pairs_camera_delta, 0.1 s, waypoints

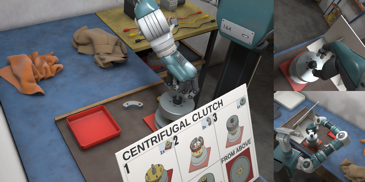R 133 -2 868, -6 75 66, 86 38 -35, 41, tips 15 19 124, 24 75 125, 6 74 125, -10 40 66, -21 39 59. Base. Camera 743, 6 -75 -66

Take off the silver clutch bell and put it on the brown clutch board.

position x=-1 y=+13 z=+12 rotation rx=+0.1 ry=+0.0 rz=+0.0 grip=-1 thumb thumb_x=+0 thumb_y=+0 thumb_z=-1 middle middle_x=+0 middle_y=+0 middle_z=+0 ring ring_x=+0 ring_y=+0 ring_z=-1 little little_x=+0 little_y=+0 little_z=+0 | base forward=+0 left=+0 turn_left=+0.0
